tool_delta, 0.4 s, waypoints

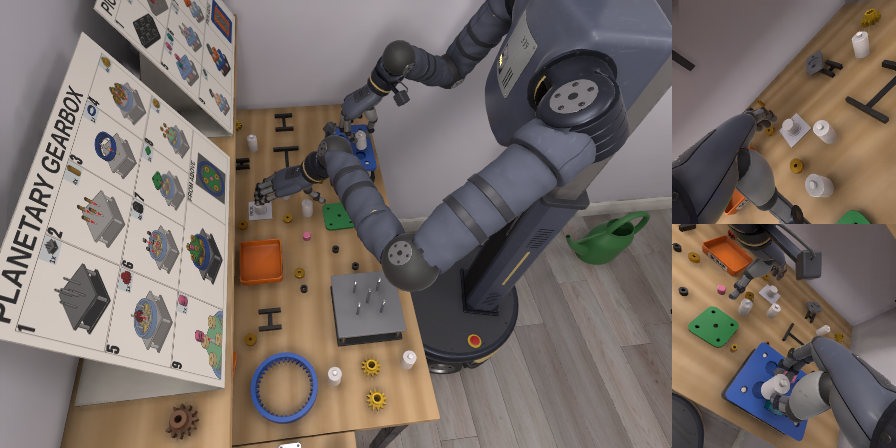R 85 770 801, 15 99 2, -98 15 -16, 19, tips 14 28 124, 24 63 126, 6 62 125, -10 42 56, -22 42 51. L -87 837 641, 0 100 0, 100 0 -10, 96, tips 16 30 113, 21 -123 113, 4 -124 115, -12 -124 110, -29 -119 90. Base. Camera 1710, 2 83 56, 100 -3 0

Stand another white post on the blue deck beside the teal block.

R502498521501500500485t502517495i498490497m500494498r500501499l500500500 L500500500t500500500r500500500l500499499 B500500500
